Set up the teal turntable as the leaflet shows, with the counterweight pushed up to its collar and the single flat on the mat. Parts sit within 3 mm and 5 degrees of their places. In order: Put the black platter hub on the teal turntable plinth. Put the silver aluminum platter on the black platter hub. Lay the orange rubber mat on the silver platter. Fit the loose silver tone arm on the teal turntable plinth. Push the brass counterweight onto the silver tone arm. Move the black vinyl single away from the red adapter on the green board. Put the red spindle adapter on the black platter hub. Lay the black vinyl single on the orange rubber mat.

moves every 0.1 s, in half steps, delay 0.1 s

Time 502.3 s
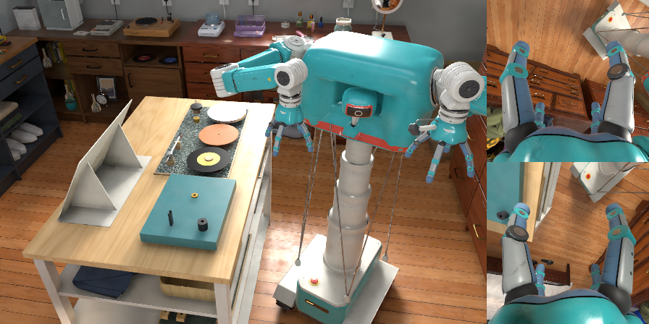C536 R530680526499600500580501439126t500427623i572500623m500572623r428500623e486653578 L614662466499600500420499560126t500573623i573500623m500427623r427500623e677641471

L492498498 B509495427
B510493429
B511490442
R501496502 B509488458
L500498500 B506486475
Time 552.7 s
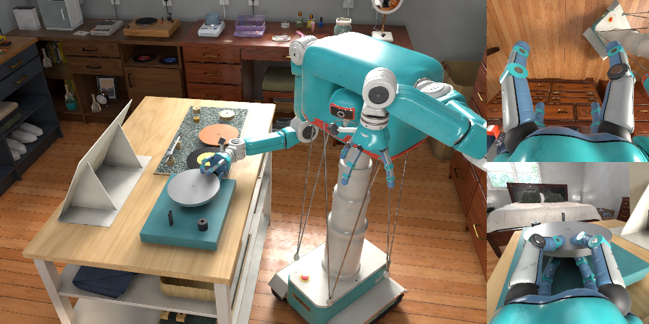C536 R465738559450492414437571530016t500486621i514500621m500515621r485500621e559735631 L575662462499600500440500580126t500573623i573500623m500427623r427500623e638641450

R503496501518498488500t500512492i482497487m502490496r509496496
R503498501525500486500t500510494i485497490m502493498r506497498
R503500501526500485500t500508495i488497492m501495498r505497498
R502500499527500483500t500506497i491498495m501496499r504498499
R500502500527500483500t500505497i492498496m501496498r504498498
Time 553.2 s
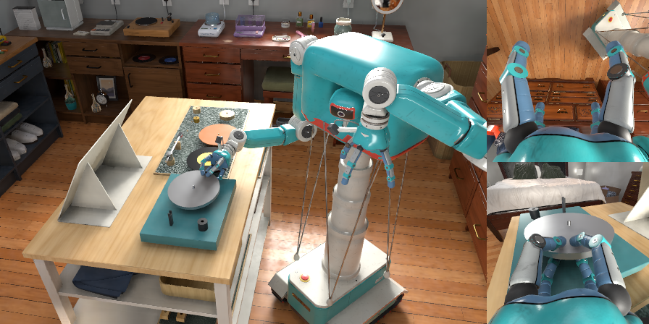C536 R465740559451519415446570547016t500487620i513500620m500516622r483500622e557736633 L575662462499600500440499580126t500573623i573500623m500427623r427500623e638641450

R500504500530500483500t500504498i493498497m501496498r504498498
R500504500530500483500i494498497r504498498
R500504500530500483500t500503499i495499498r504499498
R500504500528500484500t500502500i495499498r505499498
R500502500517500489500t500501500i496499499r506499497
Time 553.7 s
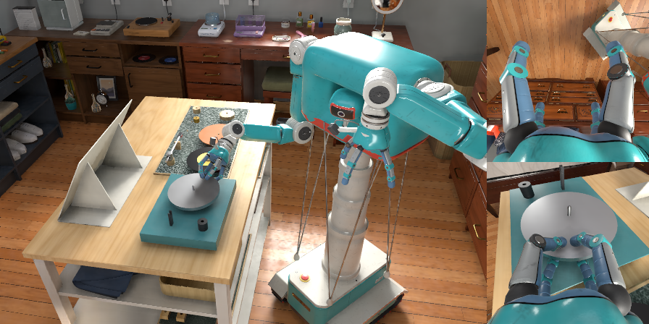C536 R465742559456548424457563565019t500488620i514500620m500520624r480500624e553735627 L575662462499600500440499580126t500573623i573500623m500427623r427500623e638641450

R500500500507500496500
hold
Rt500499500i497500500m499491496r508500496
R500504500505500497500i498500500m499493497r506500497
R501502502t500500501i499500500m500498499r502500499
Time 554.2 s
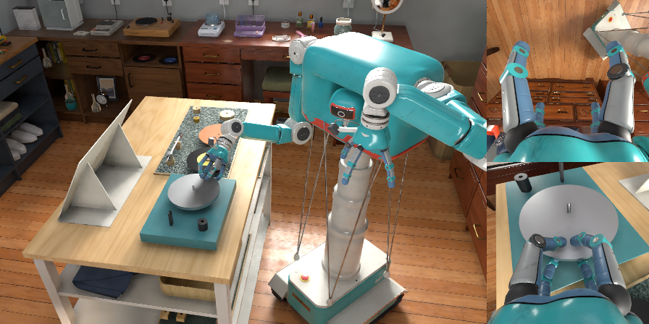C536 R465742559457552426458561567021t500487620i514500620m500521624r479500624e552734626 L575662462499600500440499580126t500573623i573500623m500427623r427500623e638641450

R504498502t500501500i501500500m500501500r499500500
R506498506t500499500i502500500m500502500r498500500
R507494510t500497500i503500500m500502500r497500500
R509492513
R509492513i501500500m500501499
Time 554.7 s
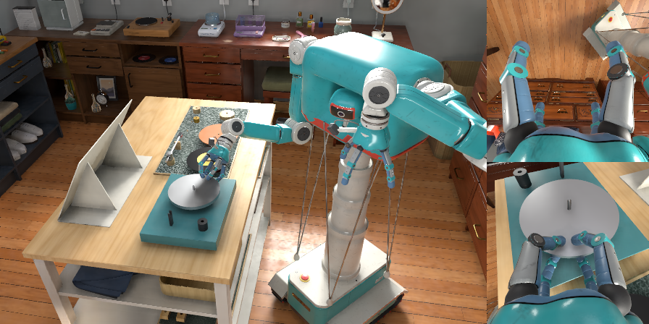C536 R467742561457553427459561568026t500485621i517500620m500525625r475500624e553735627 L575662462499600500440499580126t500573623i573500623m500427623r427500623e638641450

R511492517i499500500r500500499
R512492523i499500500m500500499
R516486528r501500500
R516484528t500496501i502500501m500499500r501500500
R511488517t500495502i504500502r502500500
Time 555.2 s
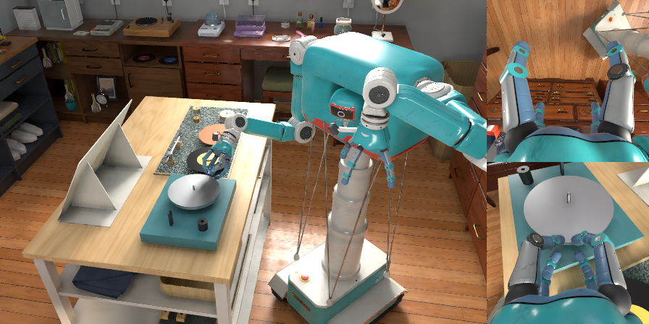C536 R470740567457553427458561568028t500484621i516500620m500525624r475500624e556735630 L575662462499600500440499580126t500573623i573500623m500427623r427500623e638641450

Rt500495502i505500503m500498500
Rt500496502i504500502
Ri503500501
hold
Rt500499500
R498498501
R498500501
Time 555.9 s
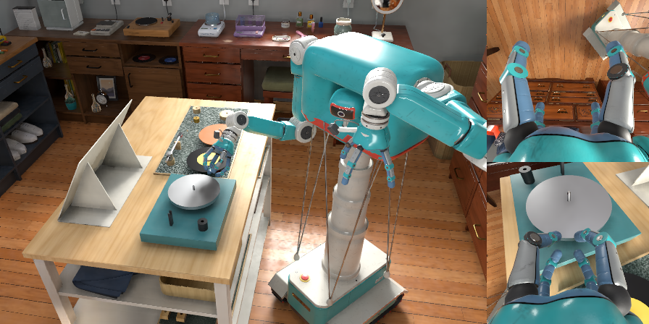C536 R470740567458553426459561568032t500478623i522500623m500523624r477500624e557735630 L575662462499600500440499580126t500573623i573500623m500427623r427500623e638641450

hold
hold
hold
R503478505t500502499i498500499m500496498r504500498
R505456511t500509496i488500495m500486494r514500494
R508440519t500502499i497500499m500496499r504500499
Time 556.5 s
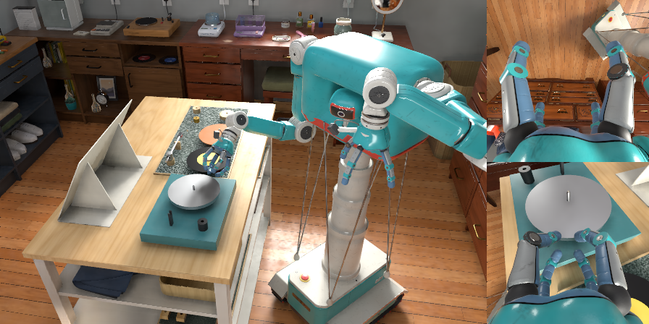C536 R470737568458553426459561568029t500479623i521500622m500521623r479500623e556735630 L575662462499600500440499580126t500573623i573500623m500427623r427500623e638641450

R513432527500502500500t500508497i488500495m500488495r512500495
R519438555t500498502i503500503m500504503r496500503
R523452583500502500500t500502500i496500499m500496499r504500499
R522472605500504500500t500497502i506500503m500507503r494500503
R521488613500504500500i504500502
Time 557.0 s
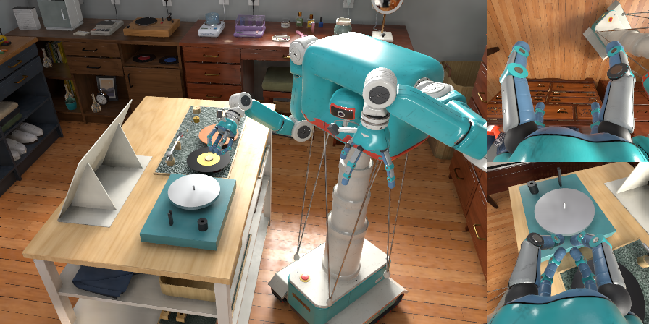C536 R475723586456553428460561569017t500483622i514500621m500514621r486500621e556736638 L575662462499600500440499580126t500573623i573500623m500427623r427500623e638641450

R522498619500504500500m500505502r495500502
R523502621500504500500t500499501
R521504620500504500500
R518504617500504500500
R520504616500504500500
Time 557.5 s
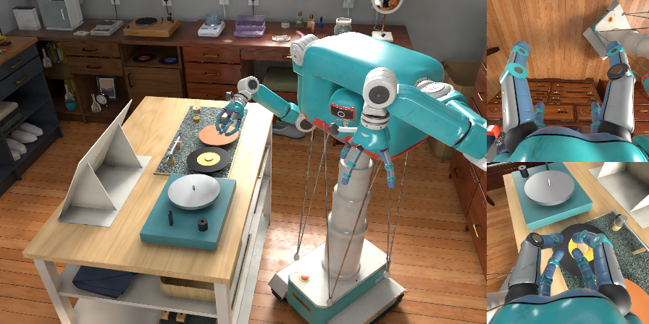C536 R480724616453553429463561570024t500481623i518500623m500518623r482500623e567734658 L575662462499600500440499580126t500573623i573500623m500427623r427500623e638641450

R523504616500504500500
R522504615500504500500
R522502615500504500500e535476547
R522502615500504500500
R523504613500504500500
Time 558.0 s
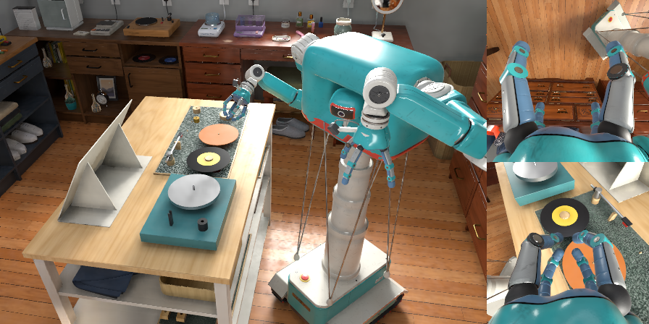C536 R486725647450553431465561572024t500481623i518500623m500518623r482500623e577727673 L575662462499600500440499580126t500573623i573500623m500427623r427500623e638641450

R523504616500504500500
R521508613500504500500
R511534579
R499562543500502500500e498508489
R493568514
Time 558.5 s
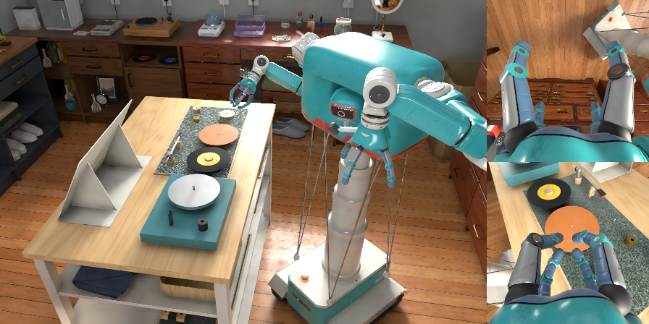C536 R490734675448552433467561572024t500481623i518500623m500518623r482500623e581723680 L575662462499600500440499580126t500573623i573500623m500427623r427500623e639641450

R490560499
R494544494503502501500
R497528495
R498512497
hold
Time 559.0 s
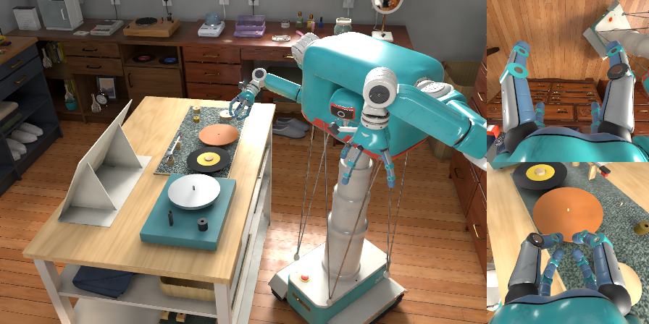C536 R488745674447553433468560573024t500481623i518500623m500518623r482500623e580726676 L575662462499600500440499580126t500573623i573500623m500427623r427500623e638641450

hold
hold
R498518494
R495536489
R492536488
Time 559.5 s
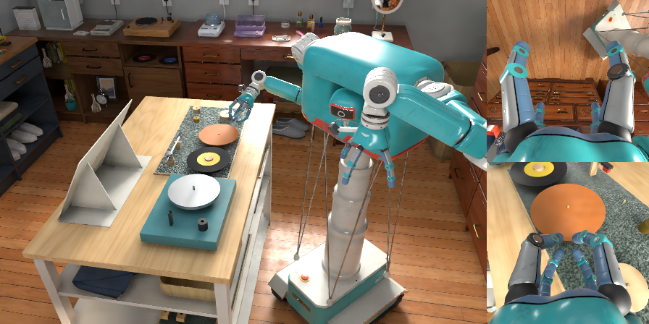C536 R488749673447553434468560573024t500481623i518500623m500518623r482500623e579726675 L575662462499600500440499580126t500573623i573500623m500427623r427500623e638641450

R493524490
R495512492
R493502493
R491498489
R489496486
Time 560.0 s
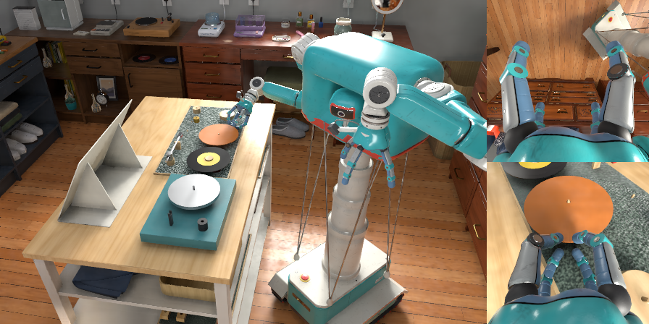C536 R485753670447553434468560573024t500481623i518500623m500518623r482500623e578728673 L575662462499600500440499580126t500573623i573500623m500427623r427500623e638641450

R487496484
R487496487
R491496489
R493496493
R498498497
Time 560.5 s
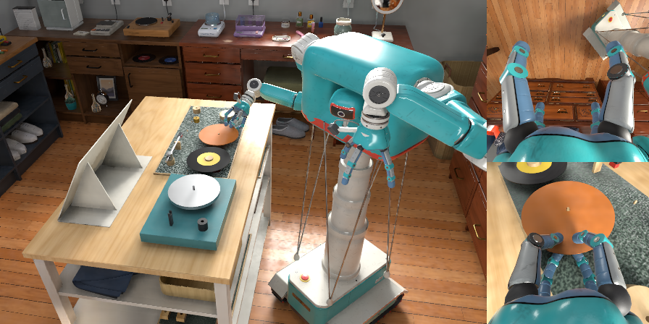C536 R482753666447553434468560573024t500481623i518500623m500518623r482500623e576729672 L575662462499600500440499580126t500573623i573500623m500427623r427500623e638641450

hold
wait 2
Rt500505500i495500500m500496500r504500500
hold
Rt500505500i495500500m500495500r504500500
Rt500505500i495500500m500495500r505500500
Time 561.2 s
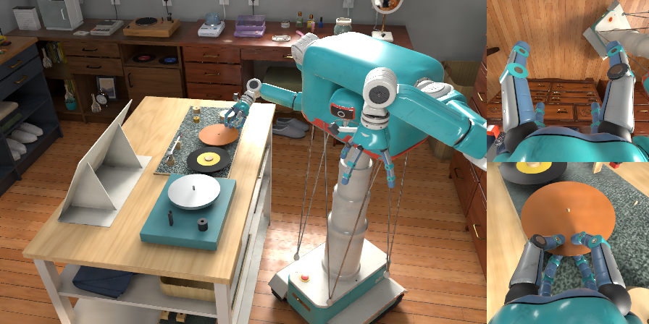C536 R482753667447553434468560573016t500486623i514500623m500515623r485500623e576729672 L575662462499600500440499580126t500573623i573500623m500427623r427500623e638641450

Rt500505500i495500500m500495500
Rt500505500i497500500m500495500r505500500
Rt500501499i498500499m500498499r502500499
Rt500509494i485500491m500485491r515500492
Rt500518488i473500481m500474481r526500482
Rt500523484i466500472m500468474r532500474
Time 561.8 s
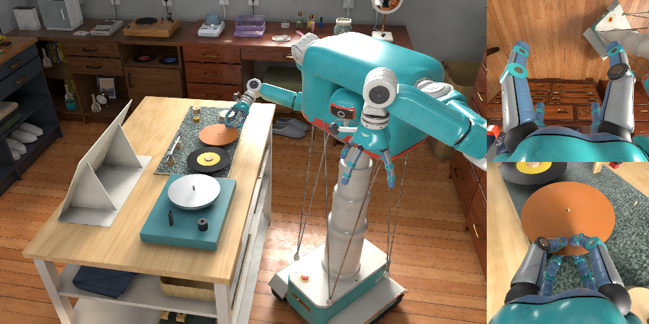C536 R482753666447553433468560573007t500491622i512500623m500511623r489500623e576729672 L575662462499600500440499580126t500573623i573500623m500427623r427500623e638641450

R501496502497500502500r531500475
R501492502492500505500t500522484
R502488503487500509500i467500473m500470476
R503484505483500514500r529500476
R503480505479500516500
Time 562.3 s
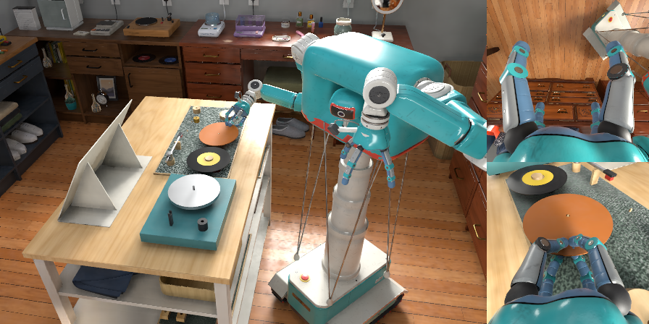C536 R482750666443538427461566565003t500493621i509500622m500509621r491500621e576729670 L575662462499600500440499580126t500573623i573500623m500427623r427500623e638641450

R502476503476500518500t500520485i470500474r527500478
R503470505474500522500
R502464503472500523500t500519487i472500476m501473479r526500480
R500458500472500523500t500514491i478500484m501480486r519500487
R500452500475500521500m501480486e488508482
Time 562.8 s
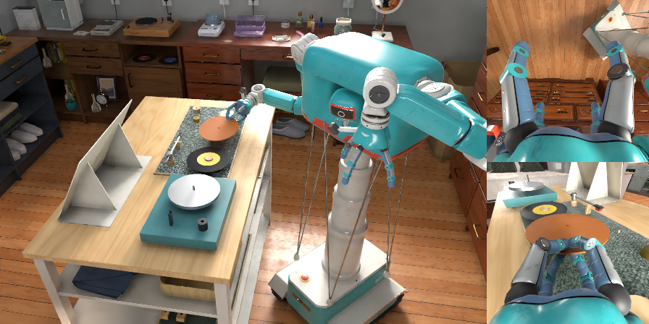C536 R482742667438510422449571549002t500493621i508500622m500508621r492500621e574731667 L575662462499600500440499580126t500573623i573500623m500427623r427500623e638641450

R500442500483498514500t500516488i476500481m501477483r522500484e489504490
R500432496492492505500t500518486i473500478m501475480r525500481
R492434477500486500500t500519486i472500476m501473479r526500480
R482444447502480499500m501473479
R473458418502474499500m501473479
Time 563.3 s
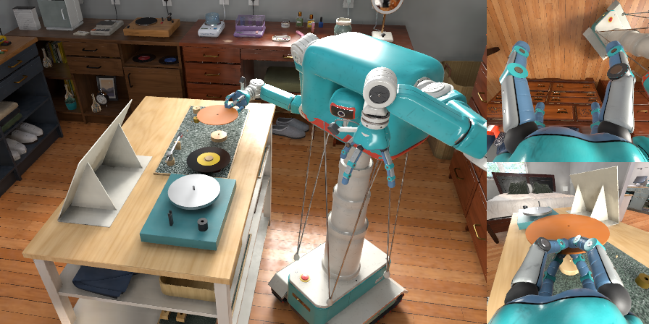C536 R481726661446501416441571539002t500493621i508500622m500508621r492500621e571731668 L575662462499600500440500580126t500573623i573500623m500427623r427500623e639641450

R467474397502472499500
R465482387502472499500
R465486387503472498500e440510477
R463490388504470500500e433508474
R463492388503470501500e428506473
